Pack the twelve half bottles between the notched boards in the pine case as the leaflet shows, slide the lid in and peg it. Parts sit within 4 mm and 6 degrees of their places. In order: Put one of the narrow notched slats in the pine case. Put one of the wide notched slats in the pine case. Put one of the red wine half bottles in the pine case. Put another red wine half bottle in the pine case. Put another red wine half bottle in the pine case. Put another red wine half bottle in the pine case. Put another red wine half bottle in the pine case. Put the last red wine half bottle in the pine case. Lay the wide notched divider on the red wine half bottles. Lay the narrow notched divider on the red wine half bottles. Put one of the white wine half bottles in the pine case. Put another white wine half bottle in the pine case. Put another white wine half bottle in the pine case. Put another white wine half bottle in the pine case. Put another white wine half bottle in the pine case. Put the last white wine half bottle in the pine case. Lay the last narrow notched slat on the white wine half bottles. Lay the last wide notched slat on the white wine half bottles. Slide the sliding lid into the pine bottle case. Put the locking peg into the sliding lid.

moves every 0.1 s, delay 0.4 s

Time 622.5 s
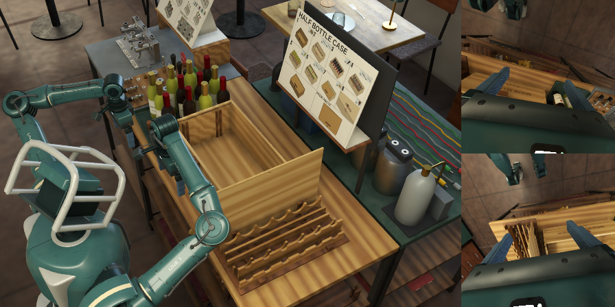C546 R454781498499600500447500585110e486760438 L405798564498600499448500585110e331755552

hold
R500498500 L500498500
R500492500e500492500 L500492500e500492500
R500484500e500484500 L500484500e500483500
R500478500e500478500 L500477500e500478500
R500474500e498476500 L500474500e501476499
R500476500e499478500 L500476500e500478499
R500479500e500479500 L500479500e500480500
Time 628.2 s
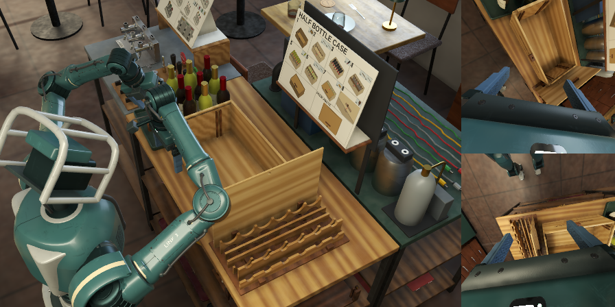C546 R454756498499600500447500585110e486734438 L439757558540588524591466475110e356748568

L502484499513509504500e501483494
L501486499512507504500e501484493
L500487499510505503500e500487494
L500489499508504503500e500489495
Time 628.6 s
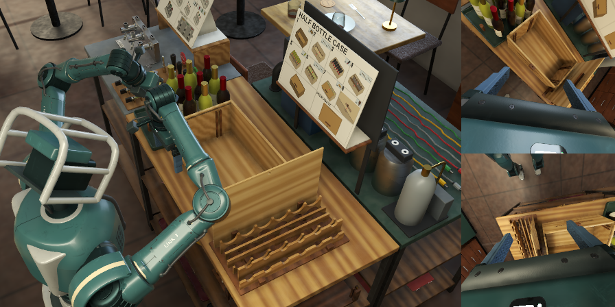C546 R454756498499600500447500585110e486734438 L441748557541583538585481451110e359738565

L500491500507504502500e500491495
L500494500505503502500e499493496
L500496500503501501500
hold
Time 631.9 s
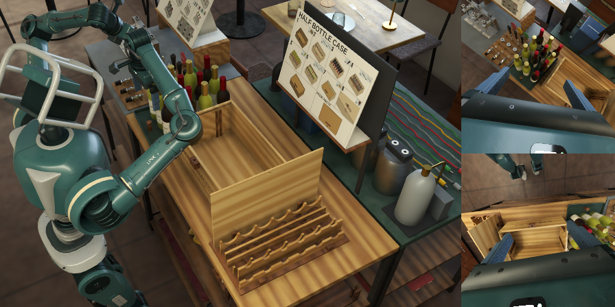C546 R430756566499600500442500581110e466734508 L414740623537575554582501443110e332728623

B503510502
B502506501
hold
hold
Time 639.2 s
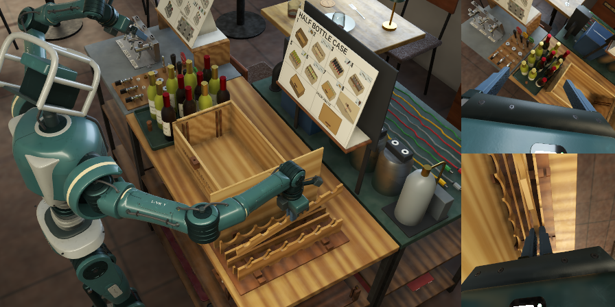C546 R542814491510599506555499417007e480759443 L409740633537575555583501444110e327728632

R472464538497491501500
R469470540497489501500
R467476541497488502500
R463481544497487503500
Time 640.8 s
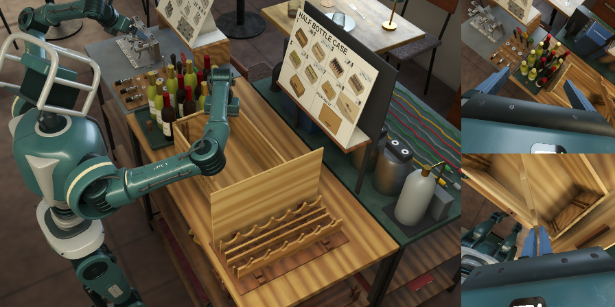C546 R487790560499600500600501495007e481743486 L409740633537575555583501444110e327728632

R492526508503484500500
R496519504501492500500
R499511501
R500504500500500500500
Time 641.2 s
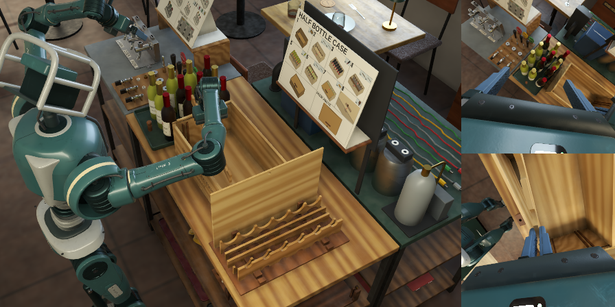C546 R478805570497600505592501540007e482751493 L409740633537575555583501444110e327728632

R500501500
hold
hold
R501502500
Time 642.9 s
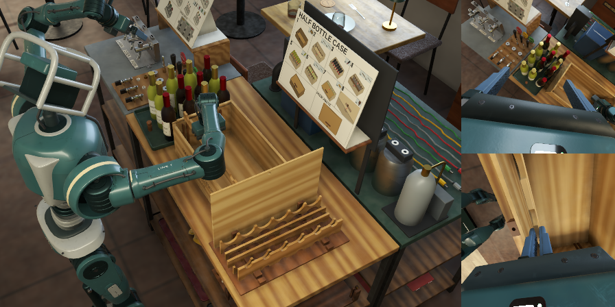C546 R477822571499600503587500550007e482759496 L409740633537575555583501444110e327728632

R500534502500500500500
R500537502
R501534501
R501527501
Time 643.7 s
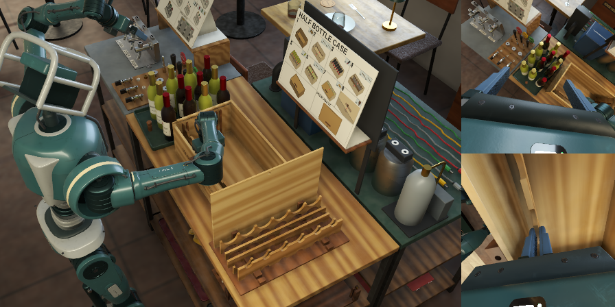C546 R477845572499600501587500550007e480770500 L409740633537575555583501444110e327728632

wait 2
R500500501499500501508
R500501500498500503500
R500502500497500506500
R500503499496500509500
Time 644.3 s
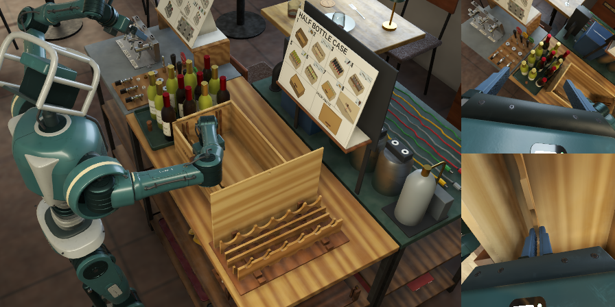C546 R477848572500600501587500550007e480773501 L409740633537575555583501444110e327728632

R500505499495500510500
R500507499494500510508
R500510499495500508500
R500513500497500505508
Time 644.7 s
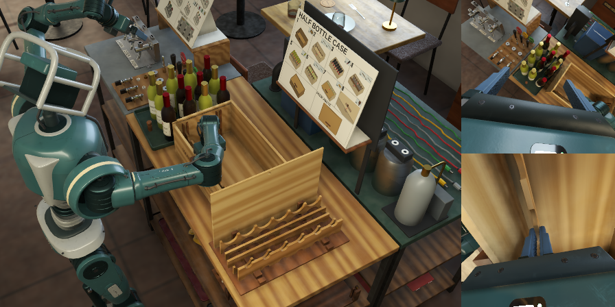C546 R477849572493600497587507550008e479774503 L409740633537575555583501444110e327728632

R501517500498500503500
R501518500
R501516499
R500513499
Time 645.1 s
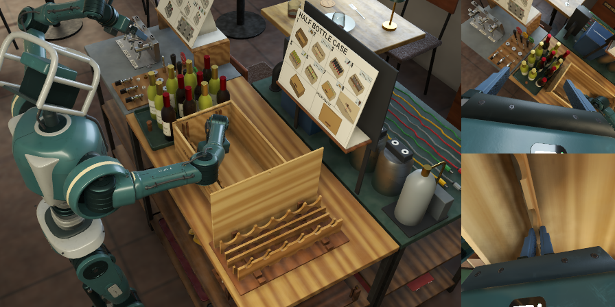C546 R476851571481598491585521549010e476778507 L409740633537575555583501444110e327728632

R500509500
R500505501
hold
hold
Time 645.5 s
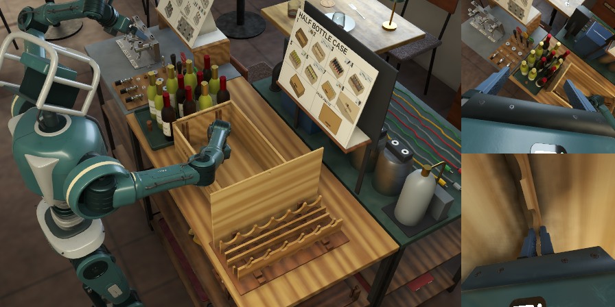C546 R476858571479597489584524548010e474782509 L409740633537575555583501444110e327728632

hold
R500500500500500500500
hold
hold
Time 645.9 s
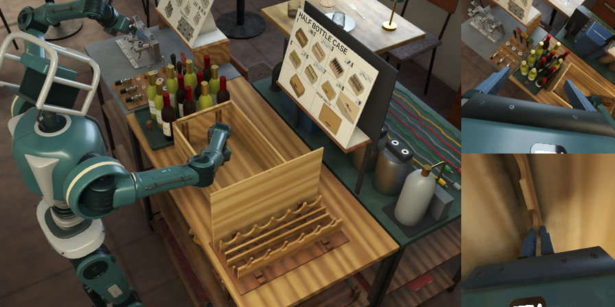C546 R477861571479597489584524548010e474783509 L409740633537575555583501444110e327728632

hold
R500500501500500500514
hold
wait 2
R501498500
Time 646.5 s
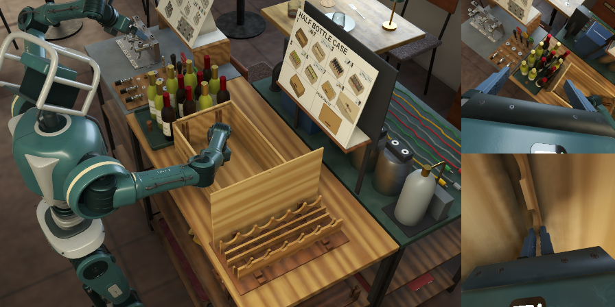C546 R477861571479597489584523548012e474783509 L409740633537575555583501444110e327728632

R502494501500500501500
R503485503
R505472505
R507461505
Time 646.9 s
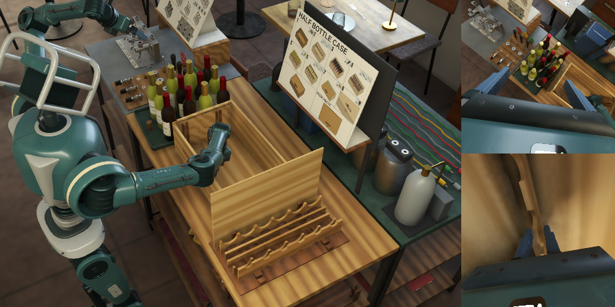C546 R477861571479597489584523548024e474783509 L409740633537575555583501444110e327728632

R507451504
R506445503
R504443502
R503448501499500500500
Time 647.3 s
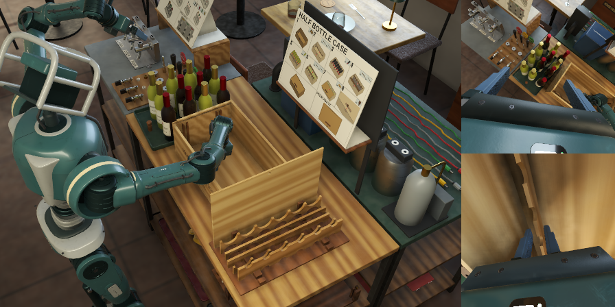C546 R478852573479597490584524548024e474780510 L409740633537575555583501444110e327728632

R502461500
R501478500
R500491500
hold
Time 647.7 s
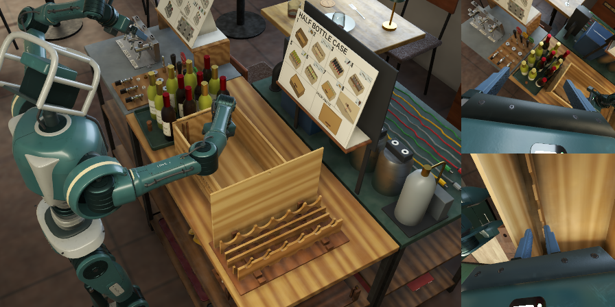C546 R481828574479597490584524548024e477768509 L409740633537575555583501444110e327728632

hold
hold
B502503503
B507510509
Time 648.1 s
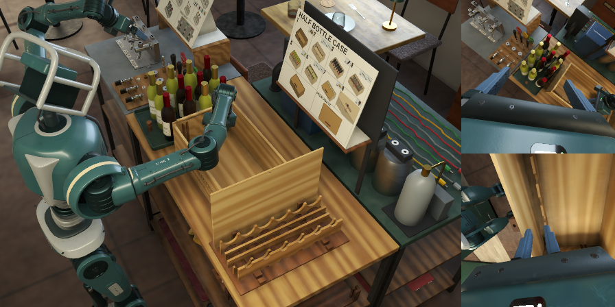C546 R481819574479597489584524548024e477763508 L409740633537575555583501444110e327728632

B512518515
B516525521
B519530525
B520531526
B519530525
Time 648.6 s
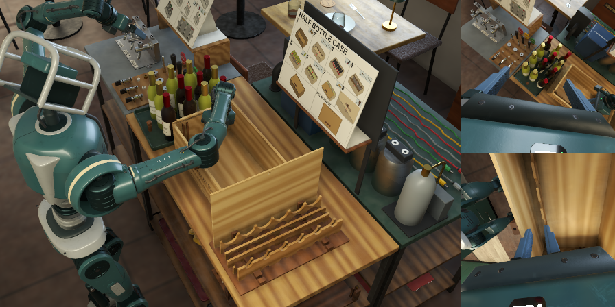C546 R480819581479597489583524550024e477763516 L406740638535575556584501446110e324728636

B517526522
B513520517
B508512510
hold
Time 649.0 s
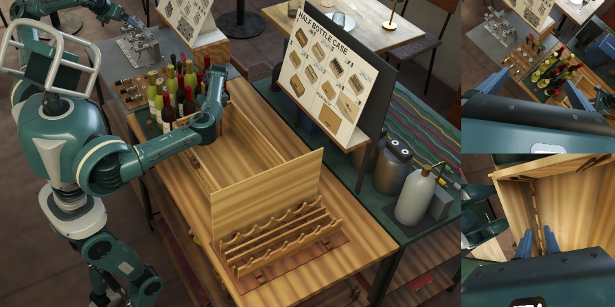C546 R473819603480597487579524556024e475763534 L396740655531575558588501452110e316728645

hold
hold
hold
hold
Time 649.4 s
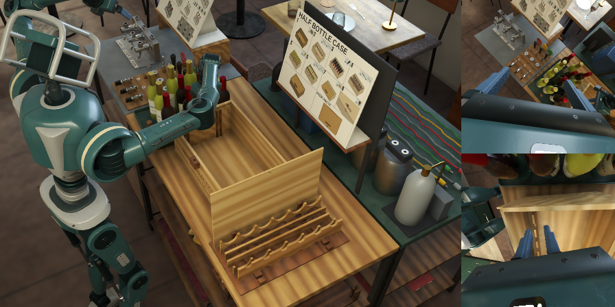C546 R468819617480597486577524559024e473763551 L389740666529575559590501455110e308728653

hold
hold
R504497494500502500493
R510493487500504499500
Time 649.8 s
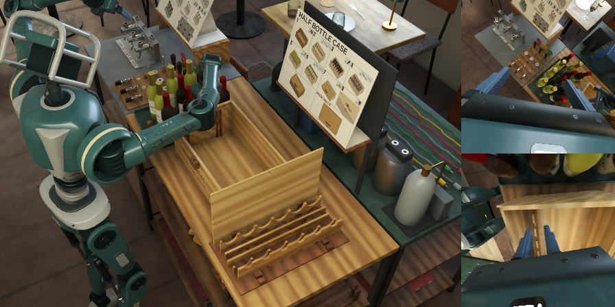C546 R469819616480597486577524559024e473763551 L390740665529575559590501455110e309728653

R519486477501508499500
R526480468501511499500
R531478462501514499500
R533478459502515499500
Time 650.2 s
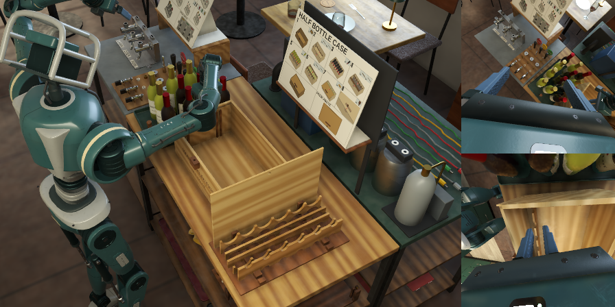C546 R470818615480597486578524558017e474762550 L390740665529575559590501455110e308728653

R533477457502515499500
R532477456502516499500
R532477456502516499500
R534477456502516500500
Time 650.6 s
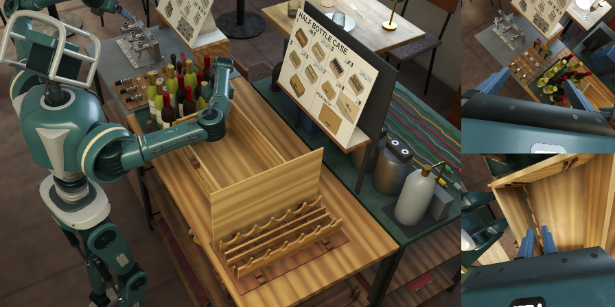C546 R483809598480598493589521541017e484758529 L390740665529575559589501455110e308728653

R535476456502516500500
R534478455502516500500
R534479454502516500500e496493463
R534480453502516500500
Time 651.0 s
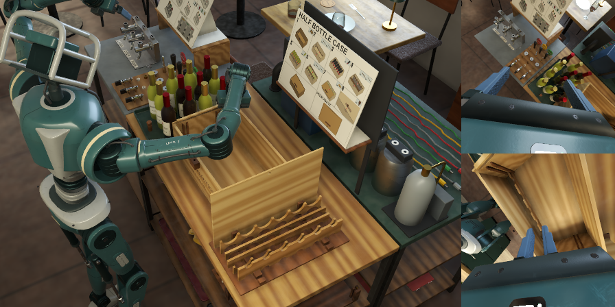C546 R495800581481598501596518522017e487755513 L390740665529575559589501455110e308728653

R534482453502517500500
R534486452501518501500
R535491451501518501500
R533497450500519500500
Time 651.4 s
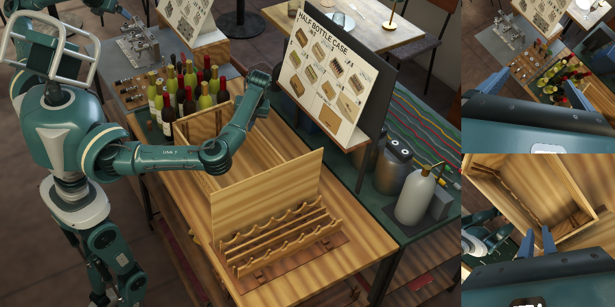C546 R510790561482598509598518498017e486753495 L390740665529575559589501455110e308728653

R529505451499519500500
R526512452499519501500
R524522455498520500500
R521532458497519499500
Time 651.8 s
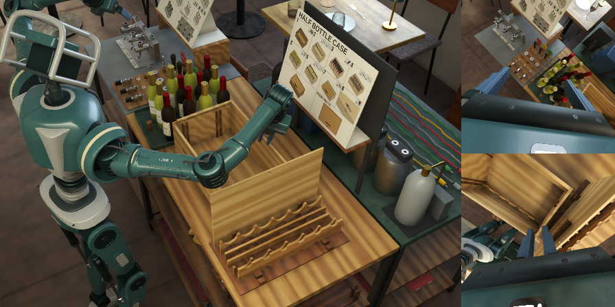C546 R525785540484597516594520472017e483753483 L390740665529575559589501455110e308728653

R517540461496518499500
R515547464495517499500
R512551468494516499500
R509554471493515498500
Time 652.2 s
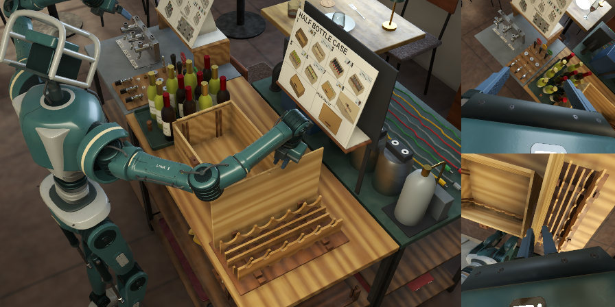C546 R535792519489598518581519445017e481756474 L390740665529575559589501455110e308728653

R506554476493514497500
R503552481493512496500
R501550484493510497500
R501545488494508498500e502505503
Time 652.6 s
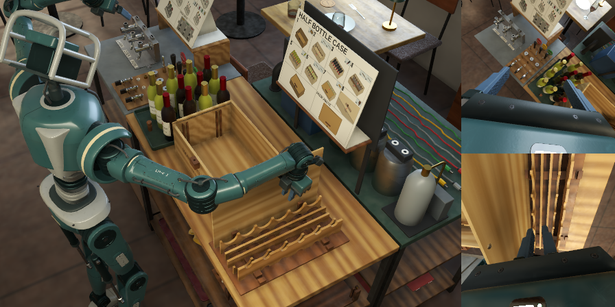C546 R541813504494599512565513425017e478761468 L390740665529575559589501455110e308728653

R501536493496505498500
R501525497
R500516499
R500508500
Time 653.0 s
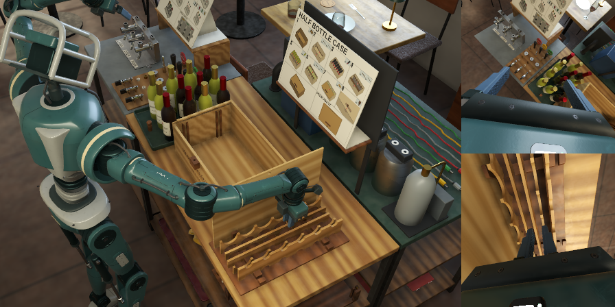C546 R542836496499600502551502414017e477766466 L390740665529575559590501455110e308728653

hold
hold
R500500500
hold
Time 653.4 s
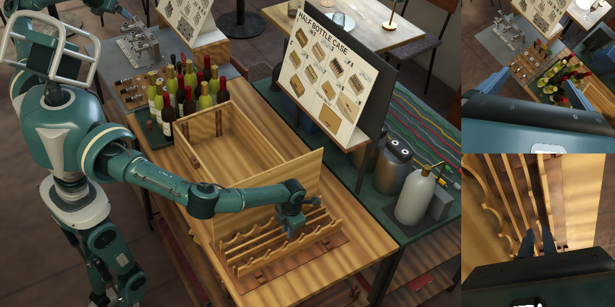C546 R542846495501600500549500413017e478768468 L390740665529575559590501455110e308728653

hold
R500501500
R500503501
R500507501
R500511500
R500516500
R500519500
R501520500
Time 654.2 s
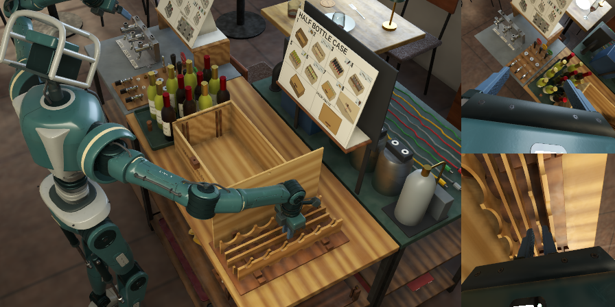C546 R542847495501600500549500413017e478768468 L390740665529575559590501455110e308728653

R501521500
R500520501
R500517500
R500513500
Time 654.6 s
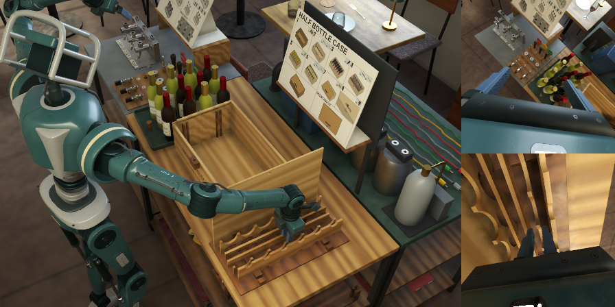C546 R542853495501600500549500413017e479770470 L390740665529575559590501455110e308728653

R500509500
hold
R500501500500500500483
hold
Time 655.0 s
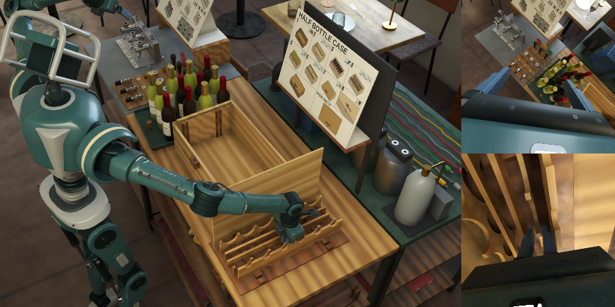C546 R543863495501600500549500413017e480775474 L390740665529575559590501455110e308728653

hold
hold
R501499500
R501494500
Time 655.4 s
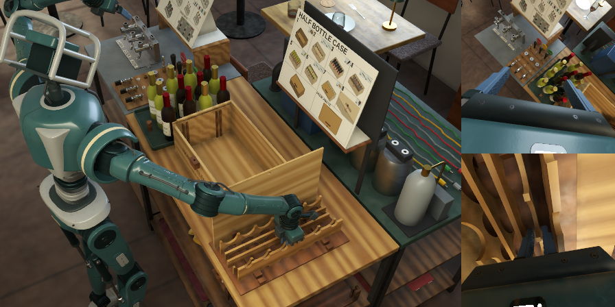C546 R543864495501600500549500413016e480775475 L390740665529575559590501455110e308728653

R500487500
R499476499
R500466500501500500500
R500460501503498500500
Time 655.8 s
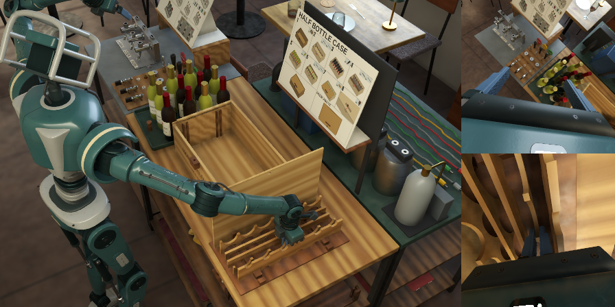C546 R543864495501600500549500413008e480775475 L390740665529575559590501455110e308728653

R499457502507496501500
R500456504514492501500
R502454507520487500500
R503452510524483499500
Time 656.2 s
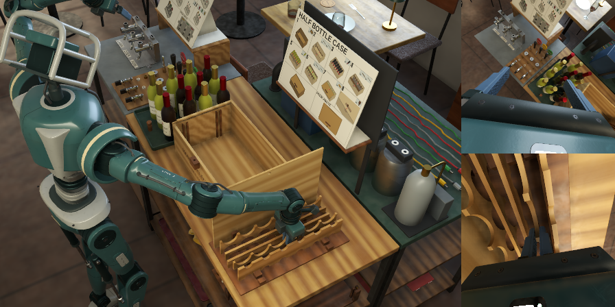C546 R543854495501600501549500413008e479771471 L390740665529575559590501455110e308728653

R503449515525481498500
R502443522524479497500
R501440527521479495500
R501442534515480494500e509488517
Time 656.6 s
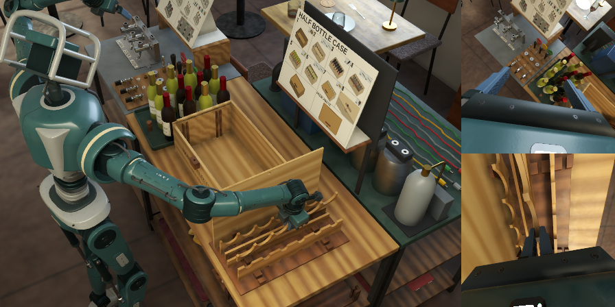C546 R543835497500598520559516421008e475767463 L390740665529575559590501455110e308728653

R501446541510481493500
R499451546504482492500
R497457549499483491500
R494463552495484490500
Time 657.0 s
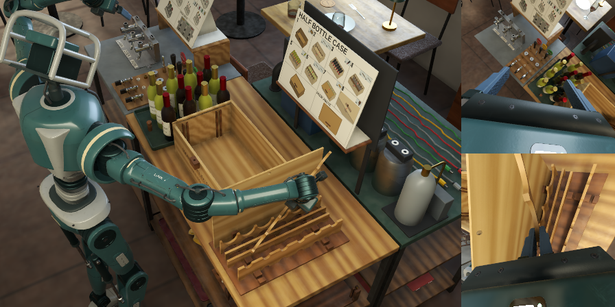C546 R544811505493585552580536452008e476764464 L390740665529575559590501455110e308728653

R490469555491485490500
R485477557486486490500
R481484558483486491500
R476492557481485492500e504479547
